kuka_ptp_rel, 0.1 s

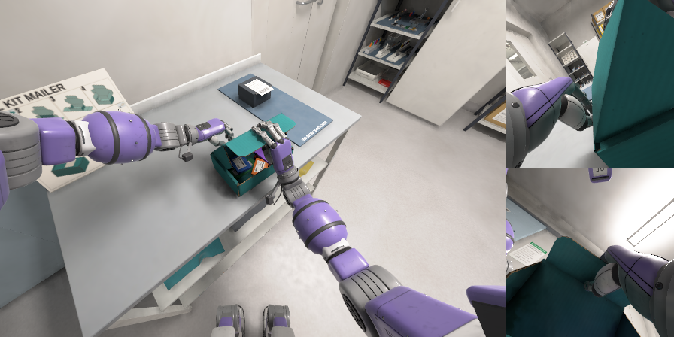R joints 28 8 -24 71 -3 61 21, 512 -13 1010, 77 62 16, -13 -10 99, 0, tips 16 45 122, 22 58 126, 5 60 124, -13 58 123. L joints 93 38 -117 72 37 18 49, 588 86 889, 24 -41 -88, -59 66 -47, 3, tips 15 -37 124, 21 -56 125, 4 -56 125, -12 -57 121. Torso joints 491. Base. Head 0 54. Camera 125 0 1373, 58 0 -81, 0 -100 0

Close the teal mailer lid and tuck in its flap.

R: PTP_REL {A1 -0.88, A2 0.79, A3 0.00, A4 2.46, A5 -0.09, A6 -2.41, A7 0.23}
L: PTP_REL {A1 -0.02, A2 0.04, A3 0.05, A4 0.08, A5 0.01, A6 -0.07, A7 -0.06}
L: GRIP(3.4)
L: SET_index({index_x 1.0, index_y -0.6, index_z -0.6})
